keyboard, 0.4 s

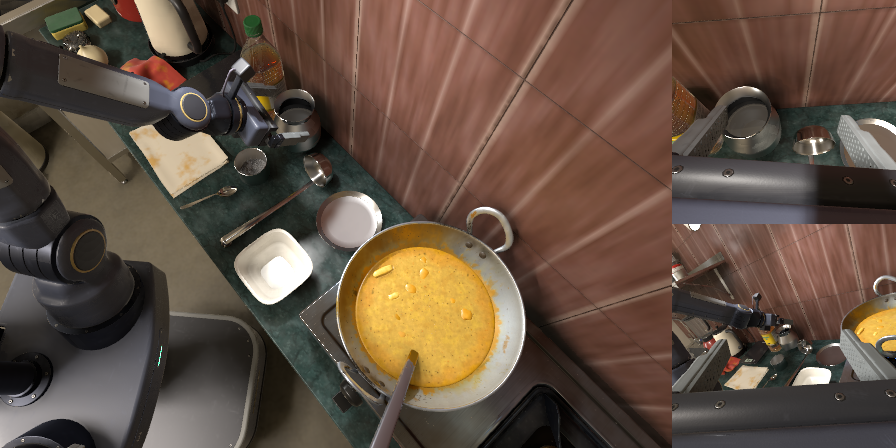R -179 414 -75, 29 7 95, 90 33 -30, 110. L -101 621 495, 61 62 50, 56 11 -82, 110. Camera 841, 0 92 39, 100 0 0

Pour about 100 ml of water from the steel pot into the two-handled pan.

L> a27 f41 w6 i6 q8 l12
